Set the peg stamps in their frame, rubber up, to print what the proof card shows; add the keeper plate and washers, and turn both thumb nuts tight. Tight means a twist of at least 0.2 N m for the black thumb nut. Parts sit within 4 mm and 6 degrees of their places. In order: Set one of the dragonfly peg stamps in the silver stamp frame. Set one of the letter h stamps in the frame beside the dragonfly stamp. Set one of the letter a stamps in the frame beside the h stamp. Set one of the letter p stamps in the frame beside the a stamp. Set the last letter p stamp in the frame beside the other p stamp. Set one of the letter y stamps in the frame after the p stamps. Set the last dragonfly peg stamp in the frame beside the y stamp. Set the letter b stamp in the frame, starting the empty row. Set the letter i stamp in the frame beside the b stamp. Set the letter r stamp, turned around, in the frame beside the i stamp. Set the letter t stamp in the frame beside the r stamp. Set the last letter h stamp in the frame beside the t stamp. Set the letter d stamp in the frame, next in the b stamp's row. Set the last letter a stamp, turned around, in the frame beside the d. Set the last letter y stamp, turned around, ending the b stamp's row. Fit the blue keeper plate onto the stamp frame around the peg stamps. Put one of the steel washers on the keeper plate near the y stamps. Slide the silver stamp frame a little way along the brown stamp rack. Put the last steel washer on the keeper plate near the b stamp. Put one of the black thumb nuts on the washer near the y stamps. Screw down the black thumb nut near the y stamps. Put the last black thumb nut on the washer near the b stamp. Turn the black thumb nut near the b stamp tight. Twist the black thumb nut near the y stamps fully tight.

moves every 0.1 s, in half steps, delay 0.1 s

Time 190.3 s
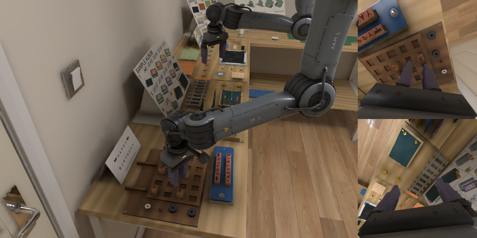C536 R538633558501600498417500445094e624588538 L492666403501600500432500427028e576588403

L452500472498464501500
L452500472498464501500
L453500474501466502500
L454500476501466502500
L454500476498466501500
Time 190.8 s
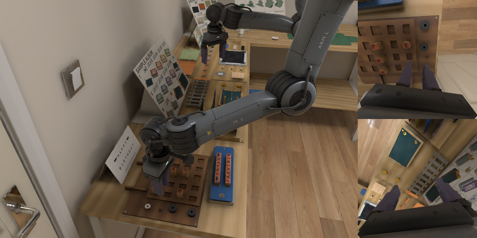C536 R538633558501600498417500445094e624588538 L478666396501600500460500408028e564586402

L452502476498468501500
L460516481500478500500
L475534491500490500500
L489540494
L497540497
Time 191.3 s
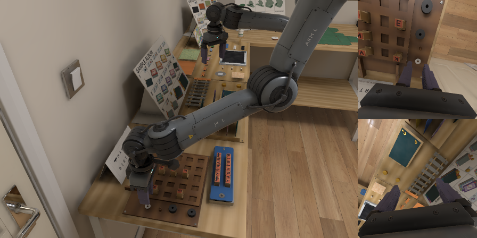C536 R538633558501600498417500445094e624588538 L468672391501600500480500402028e551582400

L499536498
L500530500
L500522500
L502518499
L502510499
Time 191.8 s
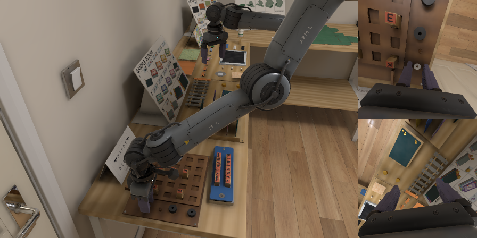C536 R538633558501600498417500445094e624588538 L468680390501600500479500402028e546580399

hold
hold
hold
L499502503
L499504503
hold
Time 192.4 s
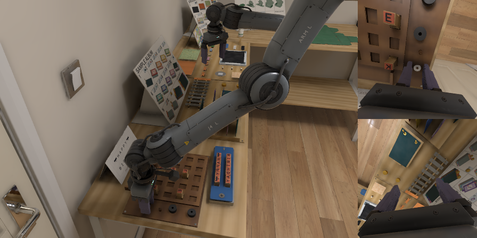C536 R538633558501600498417500445094e624588538 L468681390501600499480500402028e545579399

hold
L500500500
hold
L500500500500500500472
hold
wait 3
